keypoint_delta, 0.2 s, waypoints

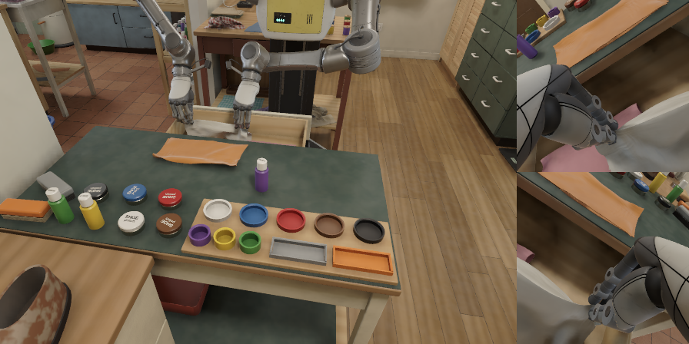R -243 593 1024, 8 100 -1, -17 0 -99, 0, tips 16 37 135, 25 52 135, 7 52 136, -11 51 131. L -63 591 992, -8 100 2, 17 0 99, 0, tips 17 -43 136, 26 -54 136, 7 -51 134, -12 -51 132. Base. Camera 1376, 0 63 78, 100 0 0

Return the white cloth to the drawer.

R498513485500500498500500498t502515496i499493497m499495498r500500500 L499513484498500500498500500t502482494i497509496m500500500r500499500 B500500500
